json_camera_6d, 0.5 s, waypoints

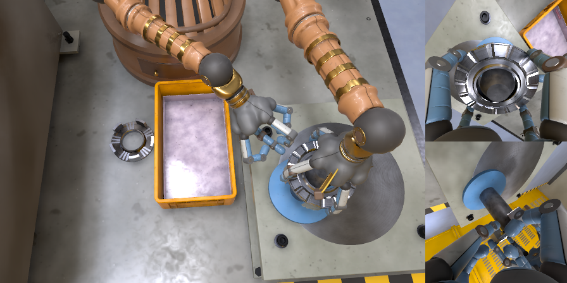R 186 21 873, 63 69 36, 46 4 -89, 15, tips 0 0 179, 34 0 132, 0 34 132, -34 0 132. L 283 83 824, -3 36 93, -99 9 -7, 170, tips 0 98 180, 94 0 180, -1 -92 180, -95 1 180. Camera 1236, 0 -37 -93
{"right": {"position": [0.186, 0.021, 0.873], "rotation": [0.626, -0.725, 0.288, 0.457, 0.042, -0.888], "gripper": 0.015, "thumb": [0.000, 0.000, 0.179], "index": [0.034, 0.000, 0.132], "middle": [0.000, 0.034, 0.132], "ring": [-0.034, 0.000, 0.132]}, "left": {"position": [0.283, 0.083, 0.824], "rotation": [0.105, 0.929, -0.354, -0.994, 0.087, -0.066], "gripper": 0.170, "thumb": [0.000, 0.098, 0.180], "index": [0.094, 0.000, 0.180], "middle": [-0.001, -0.092, 0.180], "ring": [-0.095, 0.001, 0.180]}}

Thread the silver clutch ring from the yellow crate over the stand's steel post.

{"right": {"position": [0.213, 0.038, 0.857], "rotation": [0.626, -0.725, 0.287, 0.455, 0.041, -0.889], "gripper": 0.015, "thumb": [0.000, 0.000, 0.179], "index": [0.034, 0.000, 0.132], "middle": [0.000, 0.035, 0.132], "ring": [-0.034, 0.000, 0.132]}, "left": {"position": [0.284, 0.096, 0.846], "rotation": [0.094, 0.967, -0.236, -0.983, 0.052, -0.175], "gripper": 0.155, "thumb": [0.000, 0.066, 0.183], "index": [0.044, 0.000, 0.179], "middle": [0.000, -0.043, 0.178], "ring": [-0.043, 0.001, 0.177]}}
